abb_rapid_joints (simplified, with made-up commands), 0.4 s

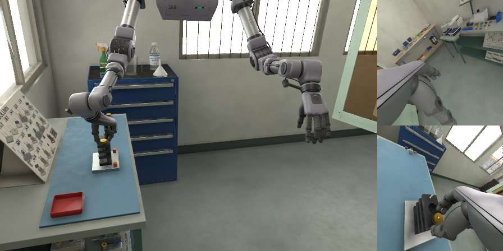R joints 37 7 33 18 -106 -161, 438 -329 139, 0 0 -100, -90 43 0, 36, tips 15 21 125, 23 72 126, 5 72 125, -11 40 66, -27 38 59. L joints 21 21 78 22 -63 -5, 592 424 269, 0 0 -100, -100 0 0, 96, tips 15 12 123, 26 -105 124, 5 -106 125, -16 -106 122, -40 -102 103. Torso joints 777. Base. Camera 1528 0 703, -91 2 -41, 0 100 3
T_ROB_R: MoveAbsJ [37.1,7.2,33.4,17.9,-106.1,-161.2], v10, fine, tool0;
T_ROB_R: g_MoveTo 35.7;
T_ROB_R: Set_thumb [15.2,21.4,124.6];
T_ROB_R: Set_index [22.7,72.0,125.8];
T_ROB_R: Set_middle [5.0,72.3,125.4];
T_ROB_R: Set_ring [-11.3,39.8,65.9];
T_ROB_R: Set_little [-27.1,37.7,59.2];
T_ROB_L: MoveAbsJ [21.2,20.7,78.3,22.4,-63.3,-4.6], v10, fine, tool0;
T_ROB_L: g_MoveTo 96.0;
T_ROB_L: Set_thumb [15.0,12.0,123.1];
T_ROB_L: Set_index [25.9,-105.4,124.4];
T_ROB_L: Set_middle [5.0,-106.2,125.3];
T_ROB_L: Set_ring [-16.1,-106.3,121.7];
T_ROB_L: Set_little [-39.7,-102.0,103.2];
Set_torso [777.3];
Set_base [0.0,0.0,0.0];

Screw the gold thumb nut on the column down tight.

T_ROB_R: MoveAbsJ [36.8,7.8,34.2,20.4,-105.9,-157.6], v30, fine, tool0;
T_ROB_R: g_MoveTo 23.8;
T_ROB_R: Set_thumb [15.2,27.4,124.5];
T_ROB_R: Set_index [21.7,65.0,125.8];
T_ROB_R: Set_middle [5.0,67.3,125.4];
T_ROB_R: Set_ring [-11.4,39.8,66.0];
T_ROB_R: Set_little [-27.3,37.7,59.3];
Set_base [0.2,0.0,0.0];
